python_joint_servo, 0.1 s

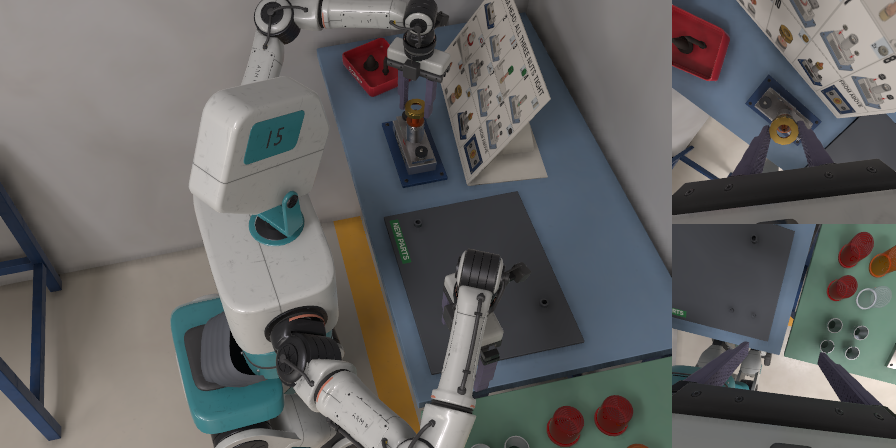R joints 137 66 -98 116 124 -112 56, 320 -299 173, 0 0 -100, 0 -100 0, 128. L joints 139 45 -126 85 -58 95 73, 475 314 144, 0 0 -100, 68 -73 0, 50. Torso joints 206. Base. Camera -43 -844 1425, 15 57 -81, 95 -32 -4
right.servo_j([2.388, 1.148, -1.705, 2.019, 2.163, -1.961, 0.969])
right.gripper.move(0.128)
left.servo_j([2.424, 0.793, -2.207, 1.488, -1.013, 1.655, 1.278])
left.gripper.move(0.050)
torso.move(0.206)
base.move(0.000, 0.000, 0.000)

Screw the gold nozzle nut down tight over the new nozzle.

right.servo_j([2.388, 1.147, -1.705, 2.020, 2.163, -1.962, 0.970])
left.servo_j([2.407, 0.809, -2.211, 1.525, -1.033, 1.625, 1.291])
left.gripper.move(0.040)
